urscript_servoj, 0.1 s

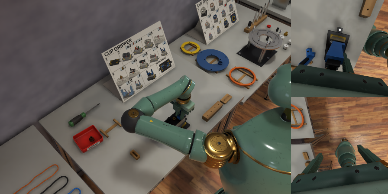R joints 143 84 -113 131 -119 129 -128, 330 -360 233, 0 0 -100, -77 -64 0, 110. L joints 102 58 -97 126 -123 104 -24, 396 236 115, 0 0 -100, -86 -50 0, 17. Torso joints 306. Base. Camera -325 598 1184, 62 -17 -76, -26 -97 0
servoj([2.4928, 1.4648, -1.9739, 2.2876, -2.0739, 2.2532, -2.2388]) # right
rq_move(0) # right
servoj([1.7883, 1.0119, -1.6952, 2.2021, -2.1465, 1.8139, -0.4254]) # left
rq_move(215) # left
set_torso([0.306])
set_base([0.000, 0.000, 0.0000])

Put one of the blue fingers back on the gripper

servoj([1.7880, 1.0109, -1.6954, 2.2008, -2.1465, 1.8137, -0.4256]) # left
rq_move(180) # left
set_base([0.000, 0.000, 0.0002])
